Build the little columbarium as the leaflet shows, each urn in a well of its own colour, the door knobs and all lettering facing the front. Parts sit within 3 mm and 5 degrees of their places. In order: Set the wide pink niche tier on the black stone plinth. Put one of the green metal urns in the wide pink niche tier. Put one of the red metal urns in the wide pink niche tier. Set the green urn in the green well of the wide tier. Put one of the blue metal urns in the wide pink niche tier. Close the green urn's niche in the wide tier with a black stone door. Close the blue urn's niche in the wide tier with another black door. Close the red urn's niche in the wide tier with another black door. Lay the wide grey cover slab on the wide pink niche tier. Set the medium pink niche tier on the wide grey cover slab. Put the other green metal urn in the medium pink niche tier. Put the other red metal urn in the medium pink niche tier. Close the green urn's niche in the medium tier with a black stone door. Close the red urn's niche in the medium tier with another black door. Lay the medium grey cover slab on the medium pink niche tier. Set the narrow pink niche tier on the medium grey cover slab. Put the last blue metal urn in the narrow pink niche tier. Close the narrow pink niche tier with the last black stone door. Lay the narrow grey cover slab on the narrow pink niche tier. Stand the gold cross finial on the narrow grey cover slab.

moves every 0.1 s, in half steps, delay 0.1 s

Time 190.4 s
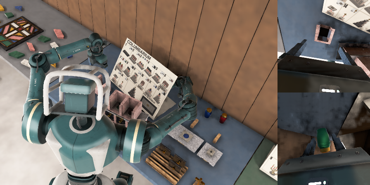C549 R553820555451560563421500439054e569760451 L453781534500600501575500434106e388736497

hold
R500500500500500500492
hold
L500500500500500500503
hold
L500500500500500500496
hold
R500500500500500500492
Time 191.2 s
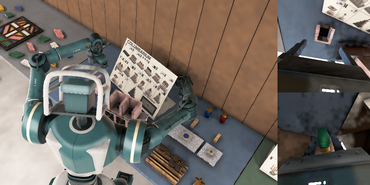C549 R553820555451560563421500439046e569760451 L453781534500600501575500434105e388736497

hold
R500500500500500500492
hold
hold
